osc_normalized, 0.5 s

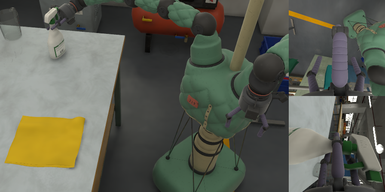R 490 -802 1012, 97 19 -17, 5 52 85, 44. L 370 302 1212, 0 0 -100, 0 -100 0, 102. Camera 1048 569 2027, -46 -50 -73, -77 64 4

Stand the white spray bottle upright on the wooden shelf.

[0.041, 0.508, 0.230, -0.001, -0.006, -0.017, 0.32, -0.002, 0.004, 0.000, 0.003, 0.002, 0.000, -1.00]
